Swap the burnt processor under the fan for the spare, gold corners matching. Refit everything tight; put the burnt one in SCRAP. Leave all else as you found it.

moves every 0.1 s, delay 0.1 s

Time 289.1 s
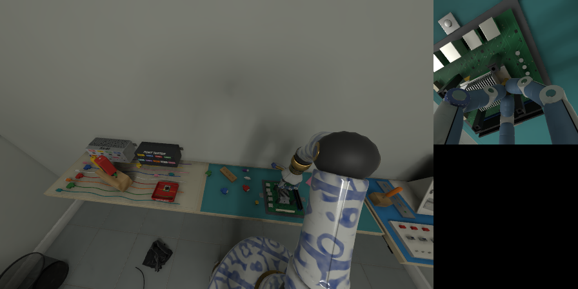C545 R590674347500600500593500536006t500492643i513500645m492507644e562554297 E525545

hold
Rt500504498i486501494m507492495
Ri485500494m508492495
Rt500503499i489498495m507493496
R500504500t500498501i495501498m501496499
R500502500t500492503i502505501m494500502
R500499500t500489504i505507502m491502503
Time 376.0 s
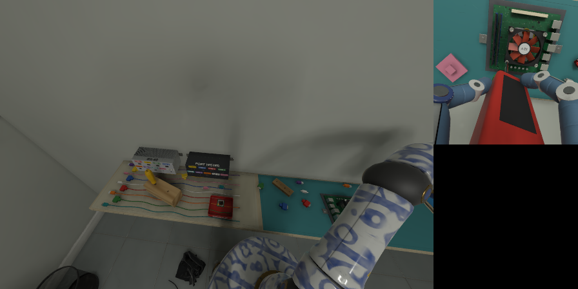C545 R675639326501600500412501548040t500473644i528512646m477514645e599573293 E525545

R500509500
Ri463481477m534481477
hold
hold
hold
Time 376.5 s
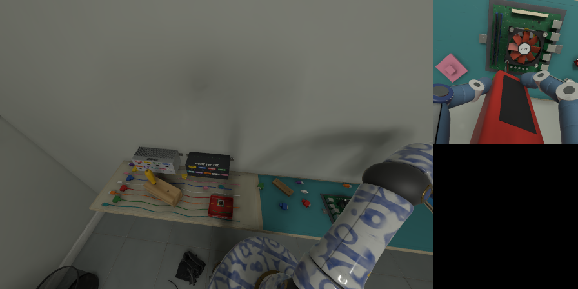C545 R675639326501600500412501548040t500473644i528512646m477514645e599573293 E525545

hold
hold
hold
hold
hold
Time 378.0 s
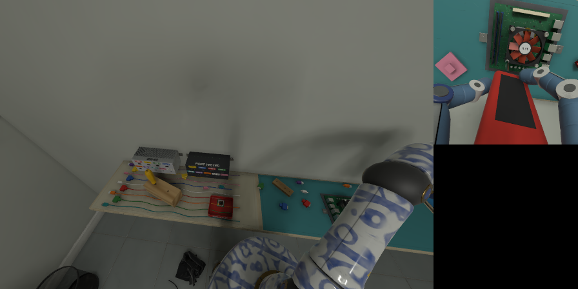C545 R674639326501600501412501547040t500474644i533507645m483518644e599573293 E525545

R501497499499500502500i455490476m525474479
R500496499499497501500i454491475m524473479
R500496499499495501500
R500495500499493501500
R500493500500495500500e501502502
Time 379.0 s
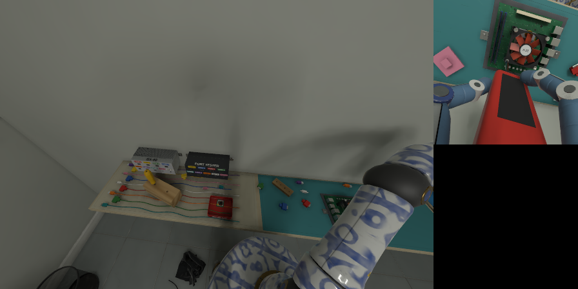C545 R674637324500600500408500539040t500474644i531511646m480515645e598572291 E525545

R494482465500507500500
R496496467499506500500
R496501474499504500500
R496502481500503500500
R499502490
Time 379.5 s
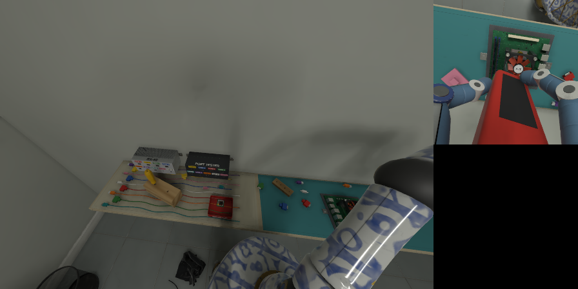C545 R673634309501600501412500548040t500474644i531511646m480515645e594562287 E525545

R500500497499501501500
Ri460483475
hold
R500500500
R499502500
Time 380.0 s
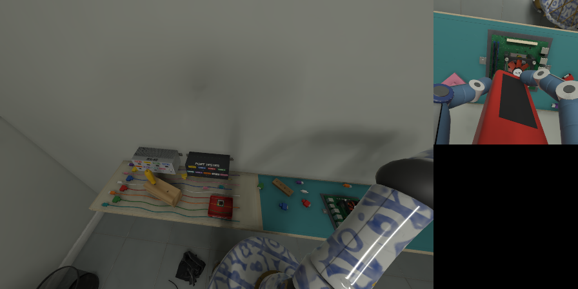C545 R673634308500600500413500549040t500474644i531510646m480515645e595563287 E525545

R499504499
R499504499
R500505500
R500506500
R500507500m532480477
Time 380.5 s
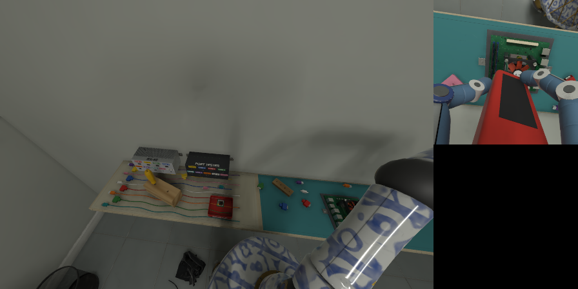C545 R673637308500600500413500549040t500474644i531510646m480515645e595563287 E525545

R499507500
R499506500
R500507500
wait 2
R500507500
R499508500
hold
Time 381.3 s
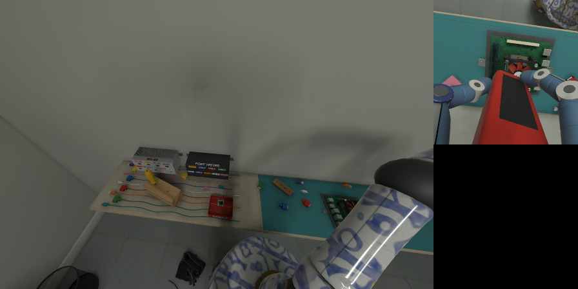C545 R673638308500600500413500549040t500474644i531510646m480515645e595563288 E525545

R500508500i460484476m531479477
R500509500e500503505
Re499503505
hold
R500510500
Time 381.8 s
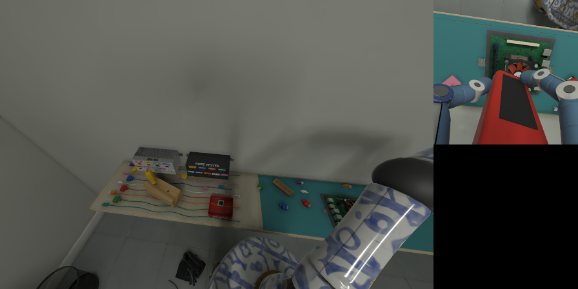C545 R673639308501600500413500549040t500474644i530511646m479515645e595563288 E525545

hold
hold
hold
hold
hold
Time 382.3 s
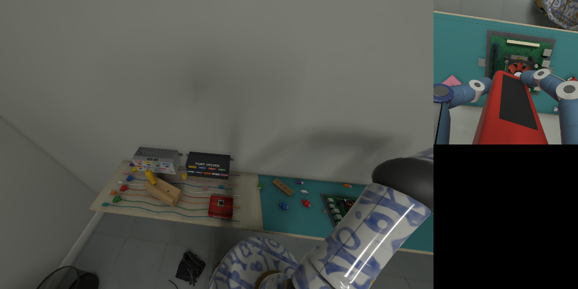C545 R673639308500600500413500549040t500474644i530511646m479515645e595563288 E525545

hold
hold
hold
hold
hold
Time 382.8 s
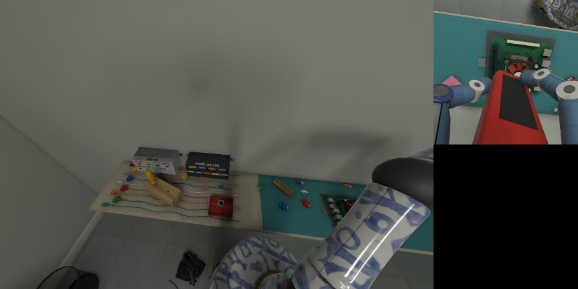C545 R673639308500600500413500549040t500474644i530511646m479515645e595564288 E525545

hold
hold
hold
hold
hold
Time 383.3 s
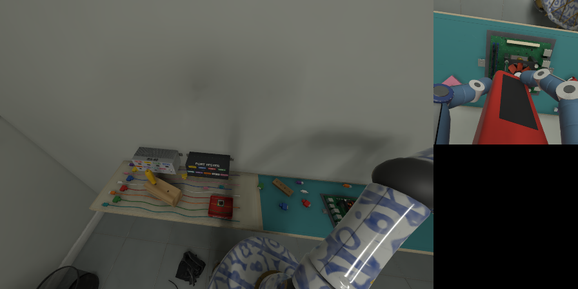C545 R673639308500600500413500549040t500474644i530511646m479515645e595564288 E525545

hold
hold
hold
hold
hold
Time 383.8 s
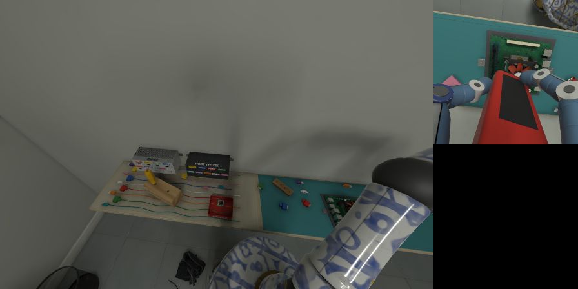C545 R673640308500600500413500549040t500474644i530511646m479515645e595564289 E525545

hold
hold
hold
R500506500
Ri456488475m527475478
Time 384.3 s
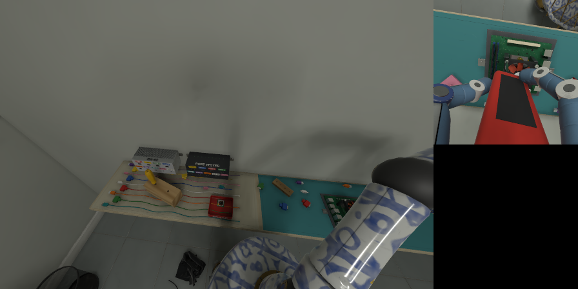C545 R673640308501600501412501547040t500474644i532508645m482517644e594563288 E525545

hold
hold
R500502500
R500499500i456489476m526474479
R500497500499500501500
R500496500499497500500
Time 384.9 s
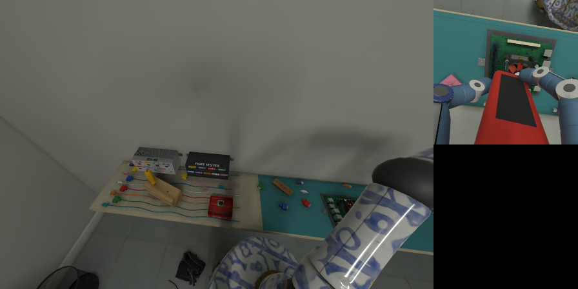C545 R672639308500600500411500546040t500474644i532508646m481517644e594563288 E525545

R500496500500494500500i455489475m526474478
R500495500500493501500
R500493500500494500500
R500491500
R499487500500501500500i458486475m530477477
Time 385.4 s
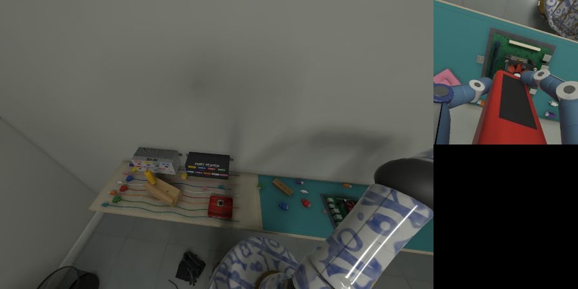C545 R672639308500600500407500536040t500474644i530511646m478514645e594563287 E525545

R497484500500504500500i460483475m532480476
R486482501500506499500
R473479501500506499500
R465488502500506501500
R468497504500506501500
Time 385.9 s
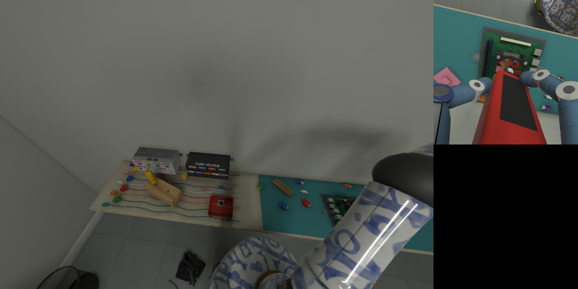C545 R664633309501600501410500544040t500474644i530511646m478514645e586556286 E525545

R474502503499505501500e478490501
R481504501499503501500
R490503501
hold
hold
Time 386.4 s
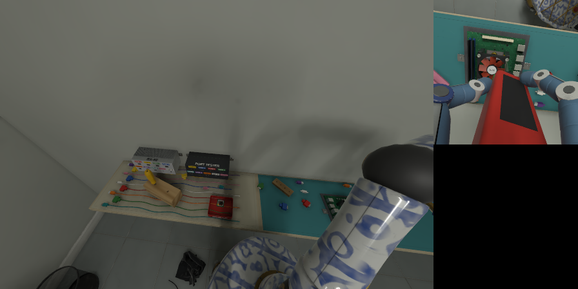C545 R655634310500600500412500548040t500474644i530511646m478514645e579552286 E525545

hold
R500502501
R499504501500501500500
R499505501
R500505500
R500506499
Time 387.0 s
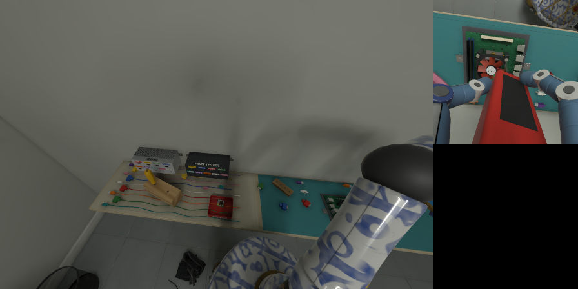C545 R655636310500600500413500549040t500474644i530511646m478514645e579552287 E525545

R500507500
R499507500
R499506500
R500507500
hold
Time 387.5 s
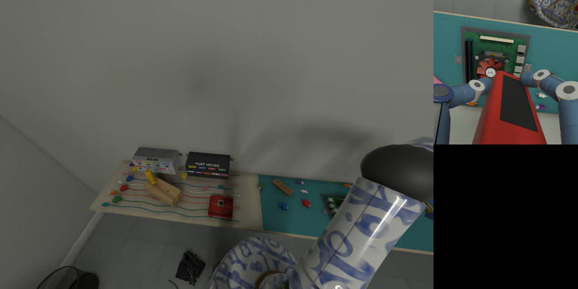C545 R655638310500600500413500549040t500474644i530511646m478514645e580553287 E525545

hold
R499507500
R499507499i461482476m532480477
hold
R500508499
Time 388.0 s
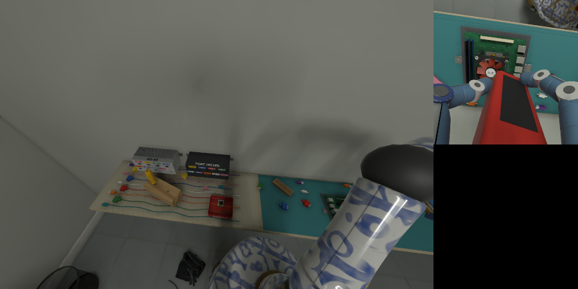C545 R655638310500600500413500549040t500474644i529511646m478515645e580553287 E525545

hold
R499508500
R499509500
hold
hold
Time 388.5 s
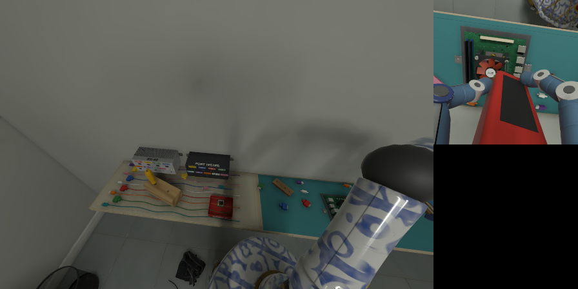C545 R655639310501600501413500549040t500474644i529511646m478515645e580553287 E525545

hold
R500508500
hold
hold
hold
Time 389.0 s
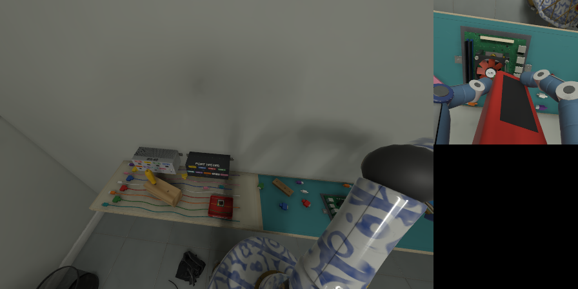C545 R655639310501600501413500549040t500474644i529511646m478515645e580553287 E525545

hold
hold
hold
hold
hold
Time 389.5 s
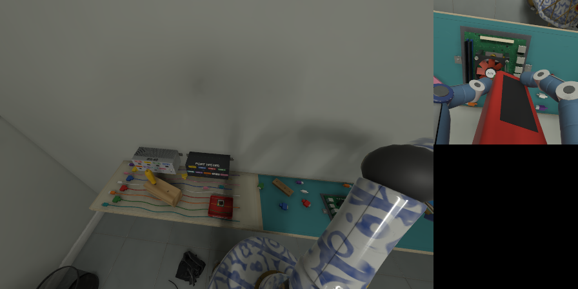C545 R655639310500600501413500549040t500474644i529511646m478515645e580553287 E525545

hold
hold
hold
hold
Ri460484476m532479477
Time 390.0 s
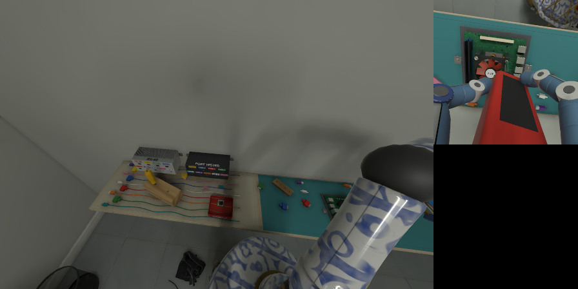C545 R655639310500600501413500549040t500474644i530511646m479515645e580553287 E525545

hold
hold
R500505500499501501500m530477478
hold
R500505499i457488475m528475478
